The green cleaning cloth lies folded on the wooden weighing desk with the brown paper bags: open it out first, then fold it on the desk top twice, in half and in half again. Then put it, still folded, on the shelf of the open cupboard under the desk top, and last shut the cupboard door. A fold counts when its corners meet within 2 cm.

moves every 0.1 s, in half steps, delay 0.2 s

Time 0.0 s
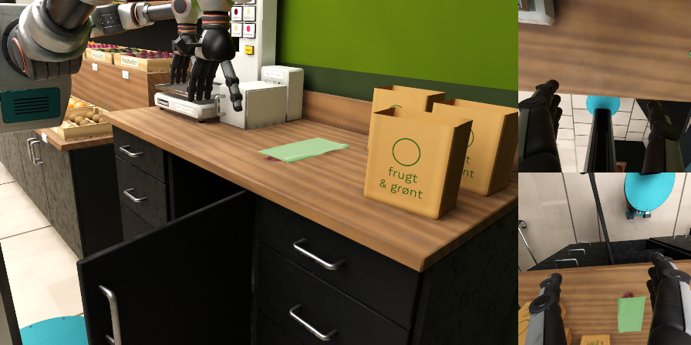C520 R478545481500600500435500576126t500425645i523574647m500574647r477574647e452480403 L443552599500600500565500424126t500576645i523426647m500426647r477426647e370505636

hold
Li500498499r500498499
Li500490495r500490495
Li500483491r500483491
Li500478487r500478487
Li500484490r500484490
Li500489492r500489492
Li500493494r500493494
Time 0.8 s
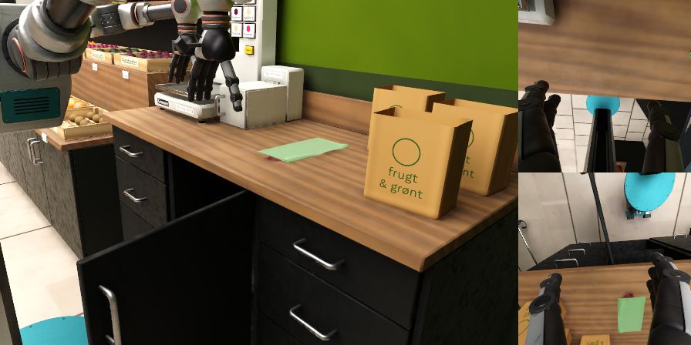C520 R478545481500600500435500576126t500425645i523574647m500574647r477574647e452480403 L443552599500600500565500424126t500576645i523412639m500426647r477412639e370505636

Li500494496r500494496
hold
Ri500503499r500503499
Ri500511495r500511495
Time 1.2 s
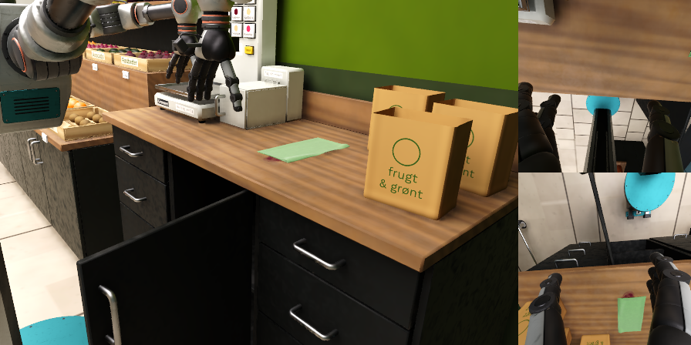C520 R477545481500600500435500576126t500425645i523574647m500574647r477574647e452480403 L443552599500600500565500424126t500576645i523400631m500426647r477400631e370505636

Ri500517491r500517491
Ri500520489r500520489
hold
Ri500513491r500513491
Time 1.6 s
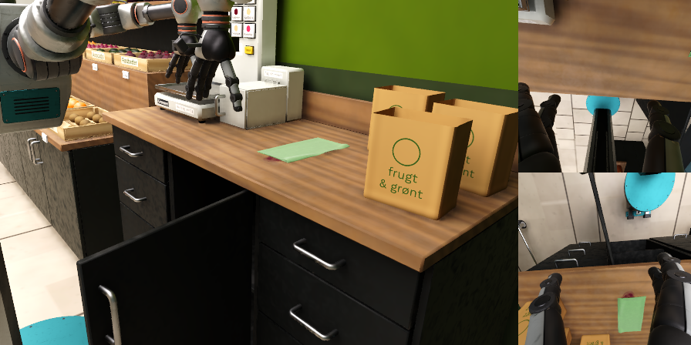C520 R477545481500600500435500576126t500425645i523585641m500574647r477585641e452480403 L443552599500600500565500424126t500576645i523398629m500426647r477398629e370505636

Ri500507494r500507494
hold
Ri500504496r500504496 Lm500501500
Rt500506500m500494500 L500498500t500494500m500506500
R500496500t500512500m500489500 Lt500488500m500512500
Rm500489500 L500498500m500512500
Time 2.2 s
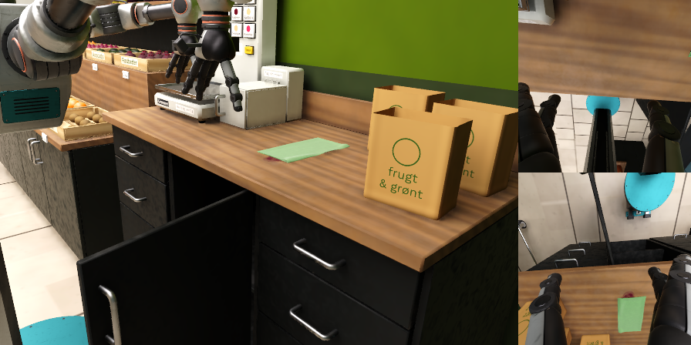C520 R478545481500600500435500576126t500424645i523599633m500574647r477599633e452480403 L443552599500600500565500424126t500576645i523398629m500426647r477398629e370505636

Rt500510499m500490499 L500498500t500490499m500511499
Rt500503501i500504497m500495501r500504497 Lt500492500m500511500
Rt500514503i500501499m500475502r500501499 Lt500493500m500511500
Rt500499500i500504497m500499500r500504497 Lt500494500m500512500
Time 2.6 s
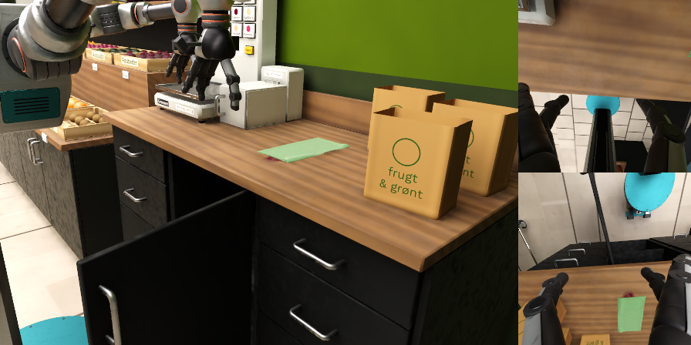C520 R477544481500600500435500576108t500436645i523599633m500561647r477599633e452480403 L443552599500600500565500424106t500564645i523398629m500440647r477398629e370505636

Rt500501499 Lt500494500m500512500 B501500498
Rt500498498 Lt500493499m500512500 B508500488
Lt500492499m500512500 B519500470
Rt500501499 Lt500491500m500512500 B528501455
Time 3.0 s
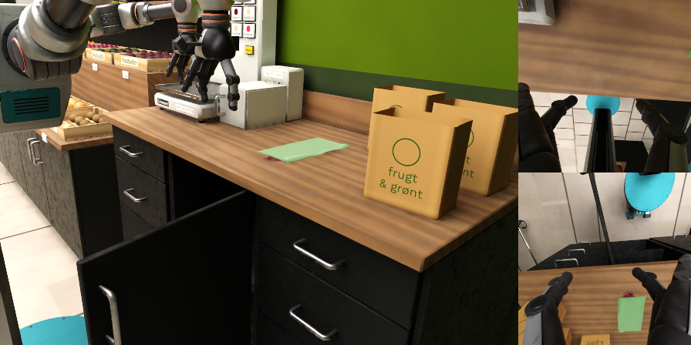C520 R477544481500600500436500576095t500440646i523602630m500553648r477602630e452480403 L443551599500600500565500424086t500557646i523398629m500453647r477398629e370505636

Ri500502498r500502498 Lt500491500m500512500 B532502448
Lt500491500m500512500 B528502452
Lt500491500m500512500 B513501464
Lt500491500m500512500 B501500483
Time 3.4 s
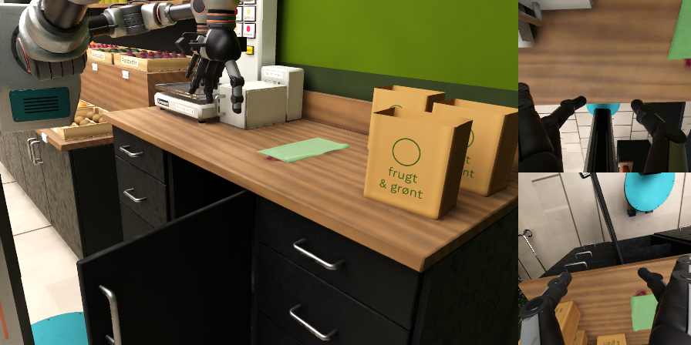C520 R482545472500600500445500584100t500440645i523601631m500558647r477601631e446480397 L463552593500600500555500416064t500548645i523398629m500466647r477398629e394505639

Lt500489500m500505500
Lt500488500m500505500
Lt500488500
Lt500488500
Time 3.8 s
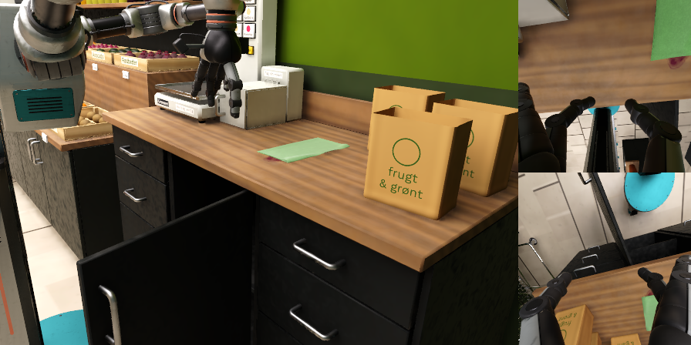C520 R481544464500600500451500587100t500440645i523601631m500558647r477601631e441480392 L470551586500600500549500413042t500539645i523398629m500479647r477398629e405505637

Lt500488500
Lt500493498i500501501m500511496r500501501
Lt500498500i500500499m500501500r500500499
Lt500498500m500501500
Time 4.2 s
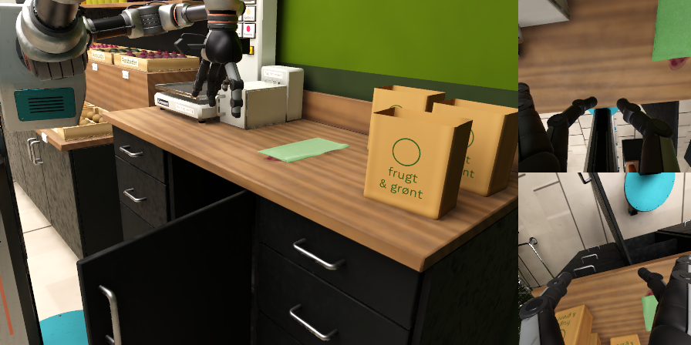C520 R482545465500600500451500587100t500440645i523601631m500558647r477601631e441480393 L471552587500600500549500413027t500526645i523398629m500481647r477398629e405505637

Lt500490497i500502502m500511496r500502502
Lt500499500i500499499m500497501r500499499
R500500498 Lt500499500
R504500497502500502500
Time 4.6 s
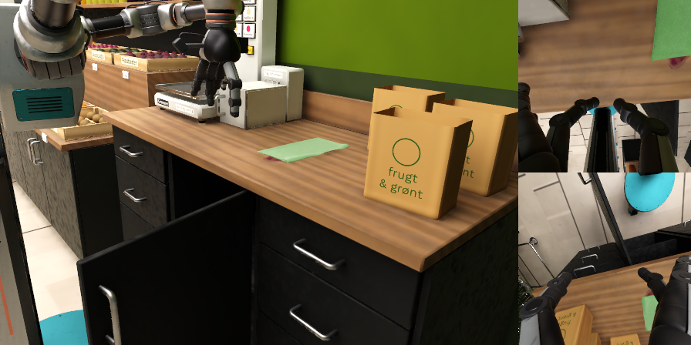C520 R482544465500600500451500587100t500440645i523601631m500558647r477601631e441480392 L470552587500600500549500413018t500521645i523398629m500486646r477398629e405505637

R509504495507502503500 Lt500501501i500497497r500497497
R517510491509504505500 Li500496496r500496496
R524512488513504506500 Li500496496r500496496
R526518488516504510500e509560478 Li500496496r500496496
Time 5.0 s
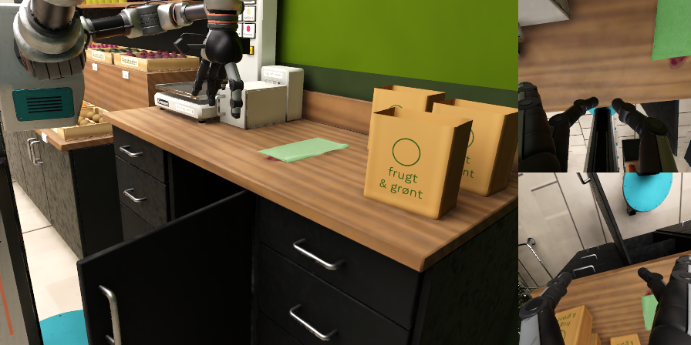C520 R483545464499600502452497587100t500440645i523601631m500558647r477601631e441482391 L470551587500600500549500413019t500520644i523401633m500483647r477401633e405505637

R528524488518504511500e513572480 Li500496496r500496496
R533532491520502511500e514576484 Li500496496r500496496
R536542497523500515500e519584489
R535552503525498516500e526598498
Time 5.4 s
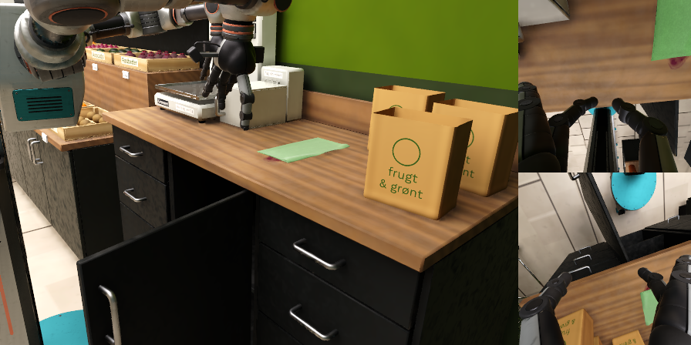C520 R488549462492599515455483588100t500440645i523601631m500558647r477601631e443494387 L470551587500600500549500413020t500520645i523401632m500482647r477401632e405505637

R536560513525496518500e531606507
R535566527525492518500e542608522 Li500496496r500496496
R531572544527486520500e546610537
R528574564527482520500e553606555
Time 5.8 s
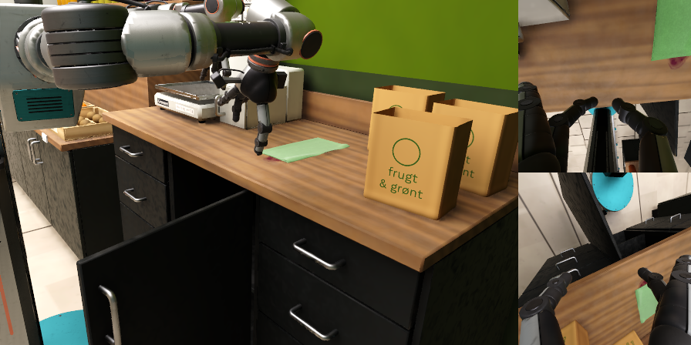C520 R496560463479592533457461582100t500440645i523601631m500558647r477601631e449516387 L470551587500600500549500413020t500520645i523401633m500482647r477401633e405505637

R523574583525478518500e560598572 Lr500496496
R516570601523472517500e564584587 Li500496496
R510562616521468515500e564574603
R501552627518466513500e565558618 Lr500496496
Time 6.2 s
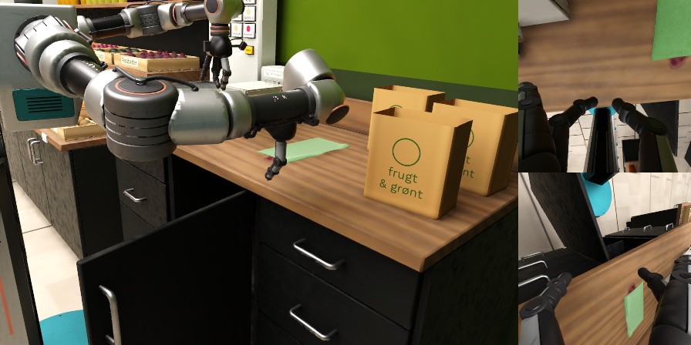C520 R502576477459578547455438565100t500440645i523601631m500558647r477601631e461540399 L470552587500600500549500413020t500520645i523402633m500482647r477402633e405505637

R492542635516462512500e562540628
R487530640513460506500e557524637 Li500496496
R481528642510458502500t500493500e550512644
R483524642509456495500t500487500e543492645 Lr500496496
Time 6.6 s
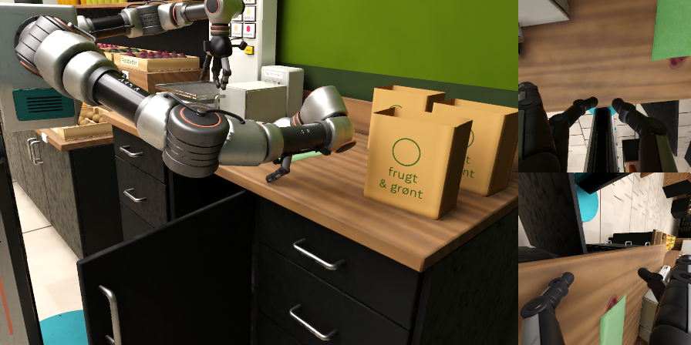C520 R502586504438565543449424541094t500446645i523601631m500558647r477601631e476553425 L470551587500600500549500413020t500520645i523402633m500482647r477402633e405504637

R489520639509454482500t500482499e532476643
R504516631513450468500t500477498e524456640 Li500494494
R526512613517446453500t500473497e517440627
R550508591518446445500t500471496e508432602 Lr500496496
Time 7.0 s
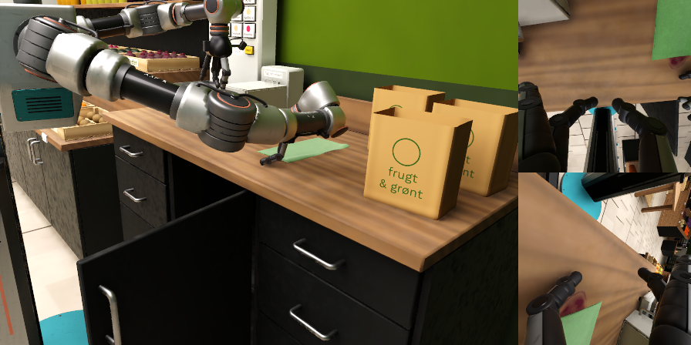C520 R499588535430567524435426516084t500456646i523601631m500558647r477601631e486550458 L470551587500600500549500413020t500520645i523402633m500482647r477402633e405505637

R567500567517448443500t500471495e504432576 Li500496496
R574488547514450445500t500476495e498436555
R572476535509454450500t500495499e495440543
R567468526505460455500t500509502 Lr500496496
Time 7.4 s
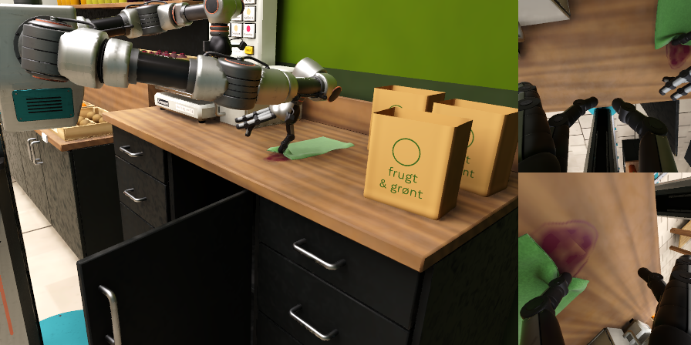C520 R509589555454589508413457475105t500435644i523601631m500558647r477601631e488535482 L470551587500600500549500413020t500520645i523401632m500482647r477402634e405505637

R560466519502464459500t500514503
R552470512499470466500 Li500496496
R544474509498478474500
R531480505499484482500
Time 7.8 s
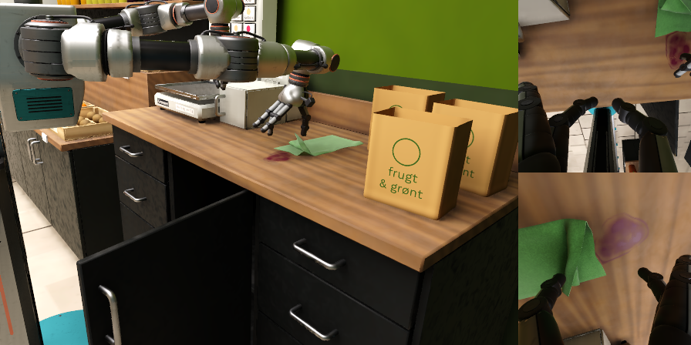C520 R524582562485599502417488446107t500434644i523601631m500558647r477601631e487523492 L470551587500600500549500413020t500520645i523402633m500482647r477403634e405505637

R517488503500490490500t500502500 Lr500496497
R506496501 Li500496496
R502500500500500498500
Lr500496496
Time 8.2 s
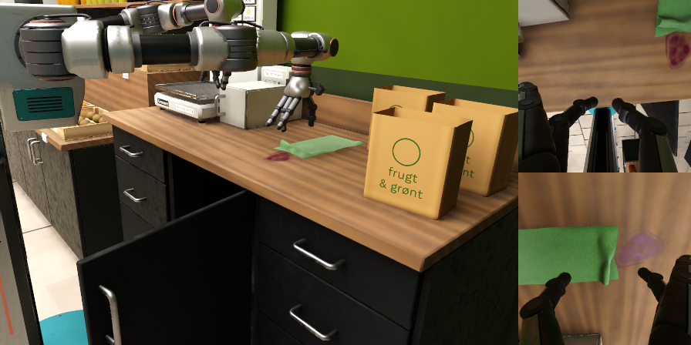C520 R532578563499600500424499435101t500439645i523601631m500558647r477601631e486519494 L470551587500600500549500413020t500520645i523402633m500482647r477403634e405505637

hold
Rt500501500i500502498m500498500r500502498 L500500500500498500500t500502500i500496496m500497500r500496497
R495508505498502500500t500507500m500493500 L494502503498486500500t500507500m500492500
R490516514498506498500t500511500m500489500 L491504507496470501500t500512500m500487500
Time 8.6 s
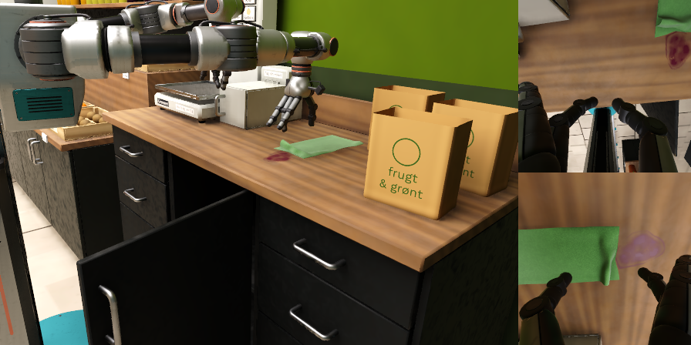C520 R532578563500600500424499435100t500441645i523601631m500558647r477601631e487518494 L470551587500600500549500413020t500520645i523402633m500482647r477401632e405505637

R487522520496508499500t500511500m500489500 L486508512494454501500t500511500
R485524521496506499500t500508500m500488500 L482510515492442503500i500496496
R485524521496506499500t500505500m500488500 L478510516490432503500
R485524521496508499500t500505500m500488500 L476510516490428503500
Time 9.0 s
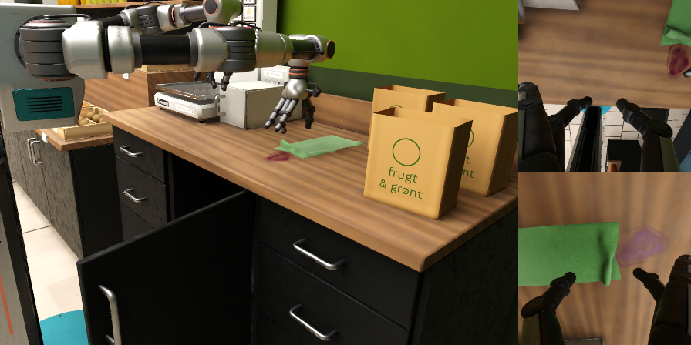C520 R530581566500600498422499438083t500448645i523600631m500549647r477600631e485520497 L468552588500600497567498426039t500529645i523402633m500472647r477397629e403506640

R485526521496508499500t500506500m500488500 L476510518490426503500
R487526520495506497500t500508500m500489500 L478512517490426503500
R488526516498504498500t500509500m500495500 L476512516488428504500i500496496
R491526509498504500500t500511500m500495500 L476510516488428504500
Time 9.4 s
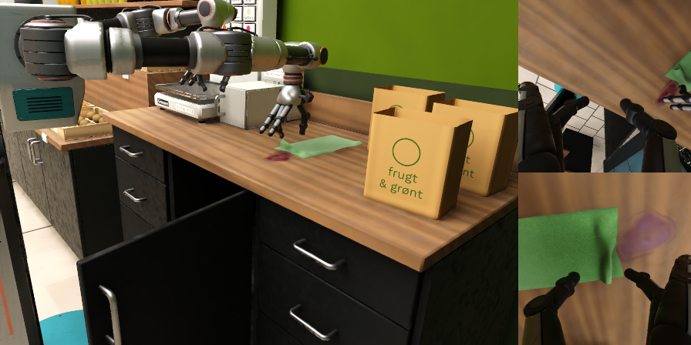C520 R527586570501600494418497442064t500454645i523600631m500536647r477600631e483522503 L463555592501599490596496472045t500532645i523403634m500469647r477397629e397508647

R495524505t500512500 L478510516490432503500
R498520502t500501500i500502498m500495499r500502498 L480510513492440503500
R498518502t500504499i500500499m500490498r500500499 L483508511494448503500
R500514502t500504500i500502498m500498500r500502498 L487506508494456503500i500496497
